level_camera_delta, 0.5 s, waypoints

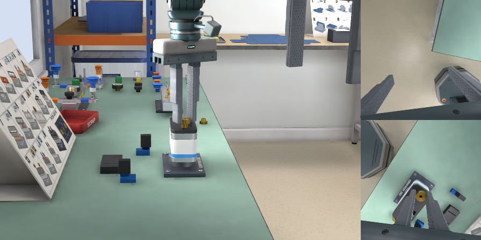R 12 309 1200, 0 100 0, -86 0 -51, 24. L 201 132 804, 0 100 0, -40 0 92, 128. Base. Camera 439, 0 26 97, 100 -1 0

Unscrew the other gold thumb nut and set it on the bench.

R500500500500374501496 L500500500500500500500 B500500500
